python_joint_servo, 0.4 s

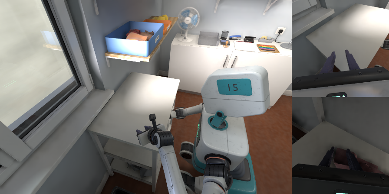R joints 45 9 -43 70 -153 56 12, 687 -30 483, 63 31 -72, 44 -90 0, 48. L joints 145 63 -107 121 -67 60 20, 447 145 885, 55 -49 -67, -66 -75 1, 40. Torso joints 16. Base. Camera 254 578 1545, 27 -70 -66, -94 -34 -2
right.servo_j([0.782, 0.159, -0.753, 1.225, -2.676, 0.985, 0.205])
right.gripper.move(0.048)
left.servo_j([2.538, 1.104, -1.873, 2.107, -1.165, 1.045, 0.341])
left.gripper.move(0.040)
torso.move(0.016)
base.move(0.000, 0.000, 0.000)

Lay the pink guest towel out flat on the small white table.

right.servo_j([0.783, 0.154, -0.752, 1.214, -2.688, 0.979, 0.217])
right.gripper.move(0.045)
